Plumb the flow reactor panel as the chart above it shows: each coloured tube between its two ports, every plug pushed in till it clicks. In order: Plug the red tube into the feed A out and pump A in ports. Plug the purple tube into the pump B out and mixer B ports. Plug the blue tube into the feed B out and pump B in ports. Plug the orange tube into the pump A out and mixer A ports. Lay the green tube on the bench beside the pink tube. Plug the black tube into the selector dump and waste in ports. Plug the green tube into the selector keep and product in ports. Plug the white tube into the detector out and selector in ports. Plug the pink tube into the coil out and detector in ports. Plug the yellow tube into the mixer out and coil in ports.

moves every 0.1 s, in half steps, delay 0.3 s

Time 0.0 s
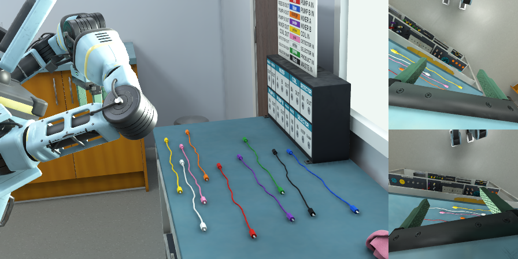C519 R422604598500600500451500587110e457586540 L415608670501600500450500586110e367581724

hold
R500508500 L500508500e510524501
R502522500e504524504 L502522500e524560499
R502536500e506538506 L502538500500500502500e532584498
R500538500e506540506 L500540500e524574499
R500532500e506532504 L500532500e510548501
R498518500e502518502 L498516500e504520502
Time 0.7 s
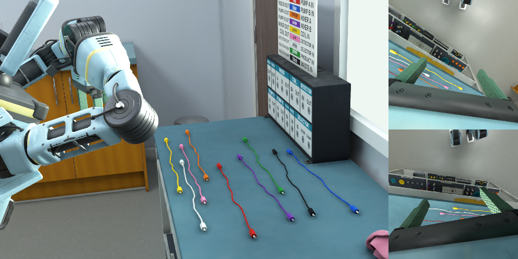C519 R423608598500600499451500587110e457589540 L415612670501600500450501586110e369587724

L498504498500500498500
hold
R500500500 L500500500
hold
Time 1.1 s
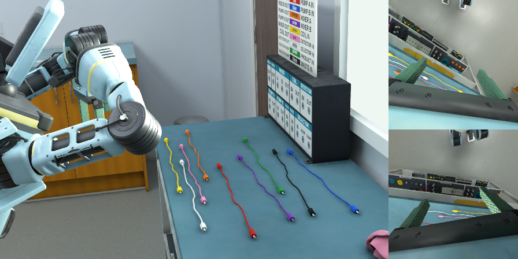C519 R423614598500600500451500587110e458596541 L415618670501600500450500586110e373598724

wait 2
L506500500500500498500
L514500501498502494500
L524502501497502490500
L536502502497504484500e496494502
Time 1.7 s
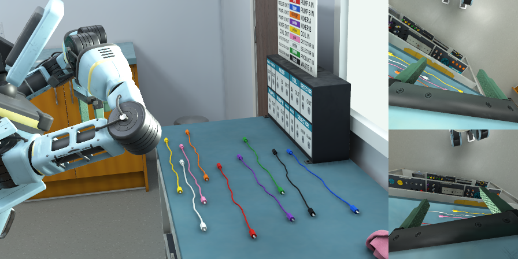C519 R422613598500600500451500587110e458596541 L415618670501600500450501586110e373598724

L546498504497506478500e494494504
L556494507499506474500e494494504
L565492511500508470500e494494504
L575486516502510464500e490494507
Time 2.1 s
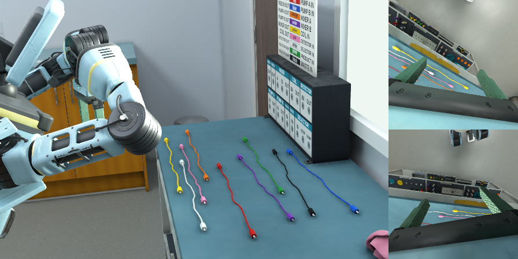C519 R423614598500600499451500587110e458596541 L422618670511599498452507588110e372598724

L583480522506512458500e490494507
L589470529510516454500e490494507
L594460537517518451500e487496509
L596450545523520447500e487496509
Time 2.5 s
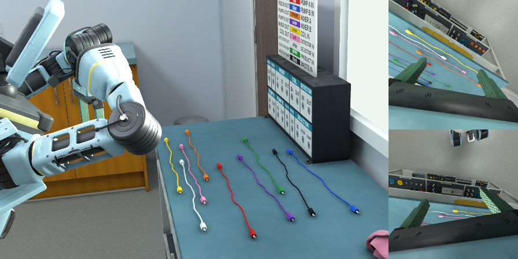C519 R423613598500600499451500587110e458596541 L437615673535594497462517591110e371597725

L594438549531520444500e485498511
L587424555539522442500e487496509
L579414556549524443500e483494511
L569404556559524441500e481494513
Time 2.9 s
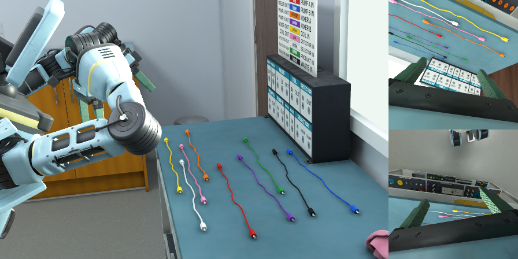C519 R423614598500600499451500587110e458596541 L458605682567575502481514597110e369596727

L557398553569522442500e481496513
L544394548577520446500
L530396536583520450500
L517400525591518453500
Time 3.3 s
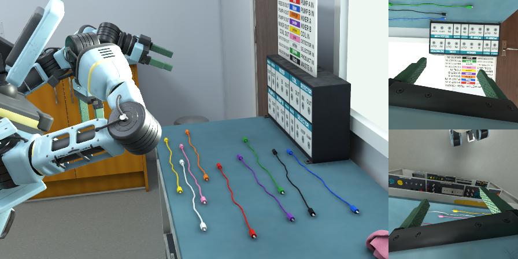C519 R422613598500600500451500587110e458596541 L474586694593536511498477597110e365595729

L505410516597514455500
L498424504600512459500
L490440493604510461500
L485458485604508465500
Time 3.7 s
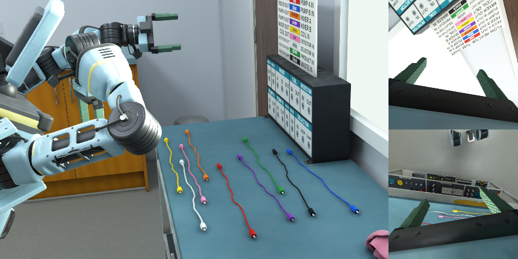C519 R423614598500600499451500587110e458596541 L480564701600494507491424564110e362593731

L485480483604506471500
L483502481603506475500
L485520483601506479500
L485536487599504483500
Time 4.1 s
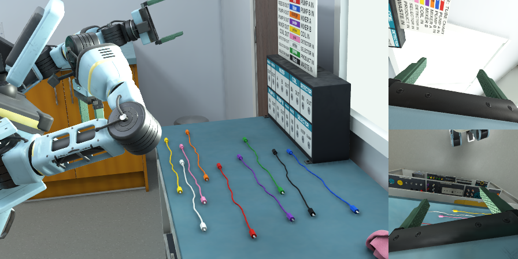C519 R423614598500600500451500587110e458596541 L477552699594470485469405493110e358593733

L486550493595504487500
L488562503591506491500
L489566513584506494500
L489570519578506496500
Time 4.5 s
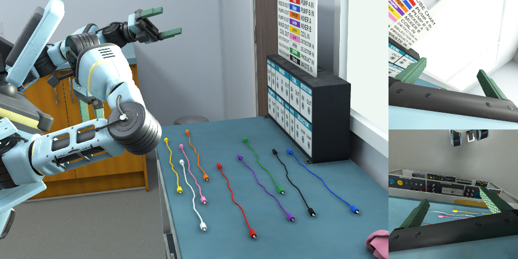C519 R423614598500600500451500587110e458596541 L474558696589479461456443431110e354591735

L487570525572508500500
L486568531566508503500
L486562535560506503500e492504506
L486556535550506505500e492506506
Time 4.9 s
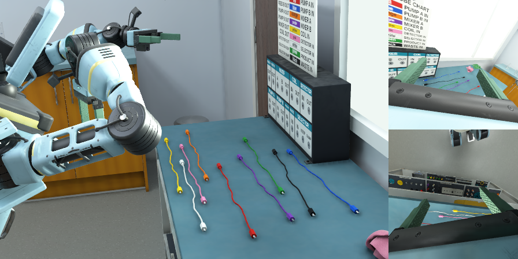C519 R423614598500600500451500587110e458596541 L472573699587504451451497413110e351591737

L488550535544506506500
L488540531536504506500
L489532523528504505500
L491522518520504505500
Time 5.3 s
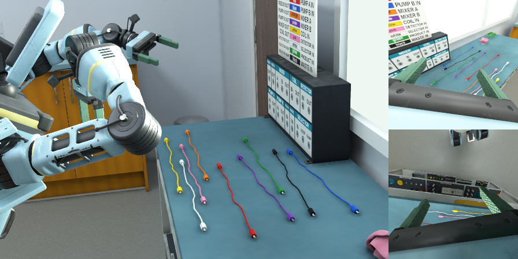C519 R423614598500600499451500587110e458596541 L469586707584527454447532422110e348591738

L495514514514502503500
L498508506
hold
hold
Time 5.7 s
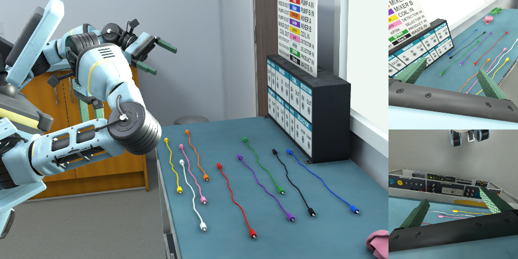C519 R422613598500600500451500587110e458596541 L467593712582539458443545431110e347590738

hold
B503500498
B512500491
B524500481
B536499471
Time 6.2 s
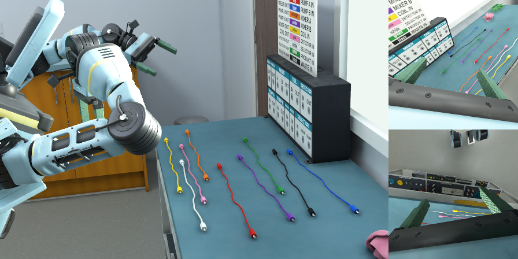C519 R422613598500600500451500587110e458596541 L466593712582540459443546432110e347590738

L510506505500500502500 B547498463
B555498457
B559498453
B562498450
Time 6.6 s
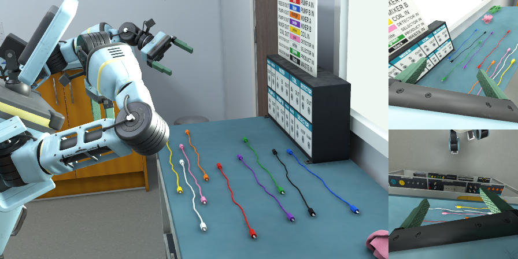C519 R432613597500600500457501590110e463596539 L484593709579540453439546435110e363590742

B562497450
B560497453
B554498457
B546499463
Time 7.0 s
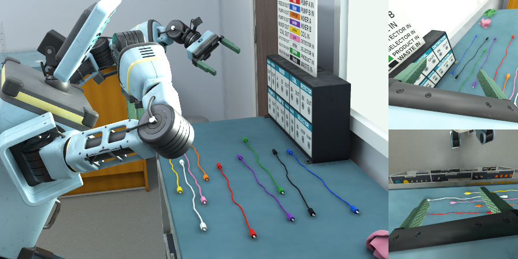C519 R455613594500600499471501596110e476596532 L523593697571540442430546445110e406590747

R494498500 B536499471
L494496500 B525499480
B512500490
hold
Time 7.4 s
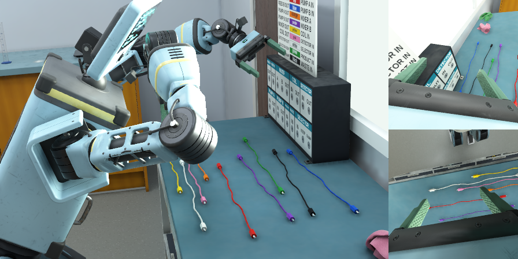C519 R474614589500600500483500599110e488596524 L554594682563540434423545455110e447590746

hold
hold
hold
hold
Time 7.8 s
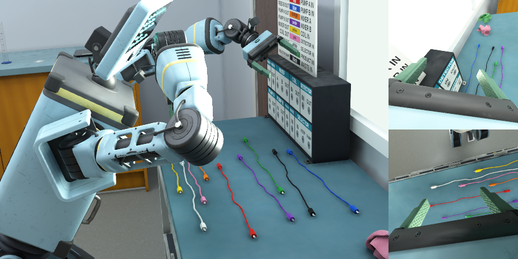C519 R478613587500600500485500599110e491596522 L560593678561540432422545457110e458590745

hold
hold
R508504496498504498460 L494508496506500502460
R520510493496512496460e495500490 L488518493512498507460
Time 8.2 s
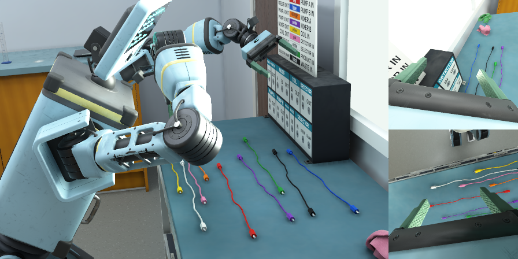C519 R478614587500600500485500599110e490596522 L560593678561540432422545457110e458590745

R535518486494520492460e485494479 L477528487519498511460
R545522482493526488460e477484475 L467538482527498515460
R549524479491530487460e473476475 L463544482533496518460
R551526477491530487460e475476479 L465546484533496520467e497464478
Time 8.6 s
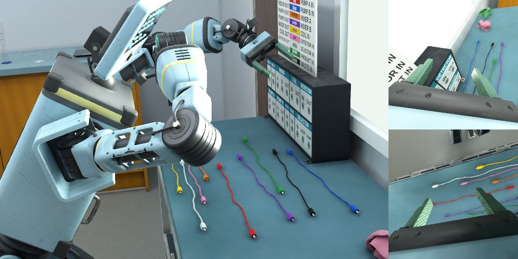C519 R481615586502600498492503600089e490596521 L558596678561546435421545459078e457588745

R549526479491530485471e481480485 L465544484533496520500e505482480
R547526478491530485500e484484491 L465546486533496520500e515494481
R545526478491530485500e488486493 L463544484531498518500e517498479
R541526476491532485500e494494498 L463542484531498518500e519494473
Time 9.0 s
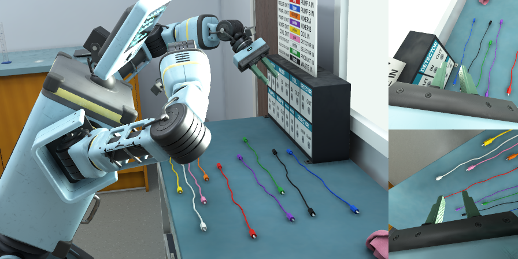C519 R491621582510599489515509598031e485592516 L550606673554568450416543467024e456580741

R531524476491532485500 L463542484533496520500e522494469
R523524473491530485500 L463540482533496518500e524490463
R515526473491530487500 L463542484531498518500e522490461
R507526472491530487500 L463540486531496520500e526498459
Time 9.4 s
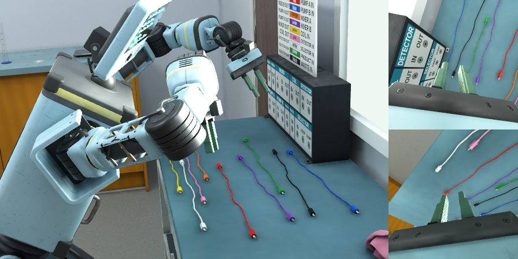C519 R501626577516596479539513591024e483589514 L542615670545584470411538475024e459579737

R507524472491530485500e496496498 L461538484533496520500e526498455
R513524473491530485500e494488500 L461538484533498518500
R521524475491530487500e500494502 L461540484531498518500
R529524476491530487500 L463538484531496518500
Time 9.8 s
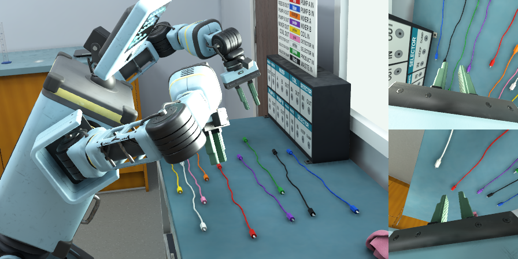C519 R504632570519593468561515578024e483591513 L534625666532594494407530481024e464578728

R531526476491530487500 L463536486533496520500
R531526476491530487500e507496512 L463534484533496520500
R531524476489530485500e505486514 L463536484531496518500
R531522478491530485500e509496515 L461534484531498518500
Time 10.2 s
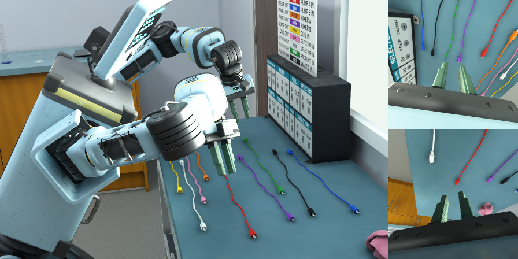C519 R509638565519588456579513560024e483590514 L525633663519597518404522485024e469576717

R531524478491530485500e513506515 L461534486531498518500
R529526478491530487500e511498517 L463534484531496518500e514506427
R527524479491528487500e509490520 L465532484531496518500e512510427
R525520479493526488500e509496517 L467526484529498516500e511518435
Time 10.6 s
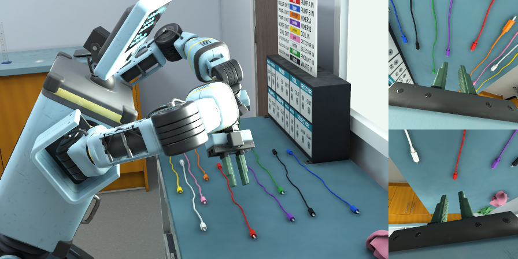C519 R516643559516582446592508539024e485589517 L517641659505591542402511487024e474576702

R519516485494520492500 L475520489521498513500e509518452
R513510491496512496500 L486512493512498507500
L492506498506500502500
R500500500500500498500 L496502500502500502500
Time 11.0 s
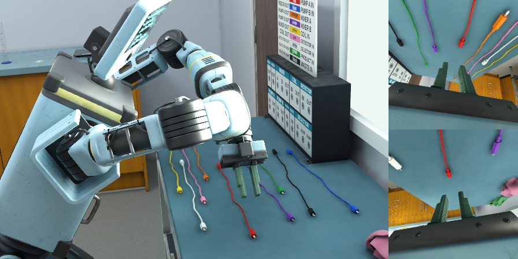C519 R522648555510577438598501518024e487589521 L509648656493579561401502486024e477579687

hold
hold
R498520494 L500520504
R495540488 L497542510
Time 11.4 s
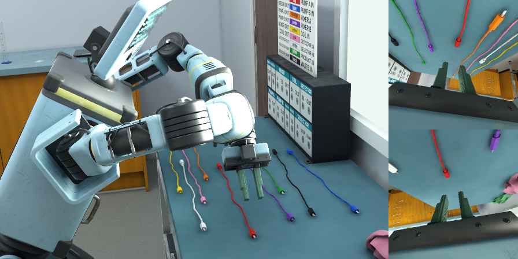C519 R523649554509577436599500514024e488590521 L508649656490576564401500485024e478581683

R493560482 L493560516
R493568478500502500500 L491566516498502498500
R493560482 L493558512
R495546490 L498546508
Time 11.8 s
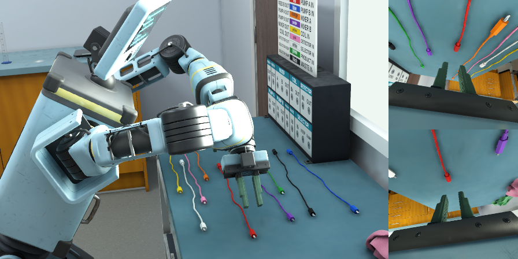C519 R523655552510577436599500515024e488592520 L507655657490576564401500485024e479583684

R498534496 L500532502
R500522498e504504504 L500520500
R500510500 L500510500
hold
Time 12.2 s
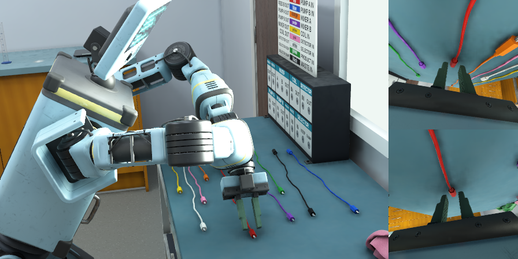C519 R521667549509576436599500514024e489598518 L506667659491577563401500486024e481589686

L500500500
R500500500500500500476 L500500500500500500476
hold
hold
hold
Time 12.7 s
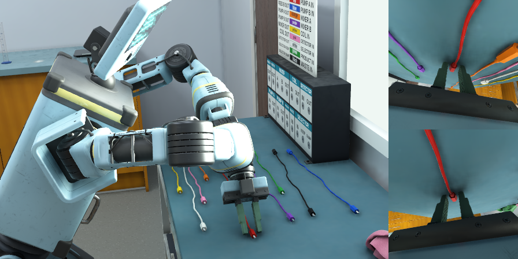C519 R521669549509577436599500514024e489599519 L506669659491577563401500486024e482591686

hold
hold
R500490502 L500490498
R500476502 L500476498
R500458506500492500500 L502460494500508500500
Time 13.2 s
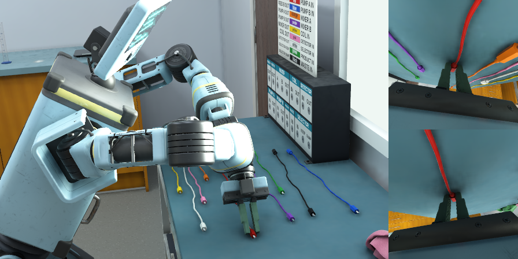C519 R521669549509576436599500514013e489599519 L506669659491577563401500486013e482591686

R501442512500482500500 L505446490500518500500e486464495
R503434516500474502500 L507440488500526500500e480454495
R507434520500470502500 L509440486502532502500e480458499
R517440525500466500500 L519442489502534502500
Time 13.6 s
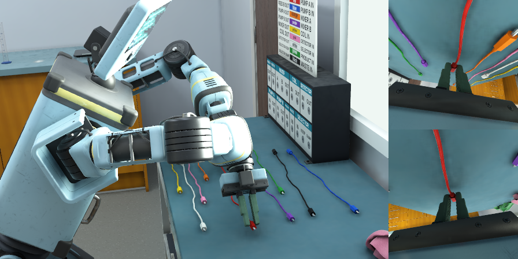C519 R521662550512577437598500518013e488597518 L507663658494577563400500490013e481588686

R524446529500466500500 L526448495500534500500
R534452538500466500500 L534452502500534500500
R542456542498466500500 L542456506500534500500
R546460544498464500500 L550458507500534500500
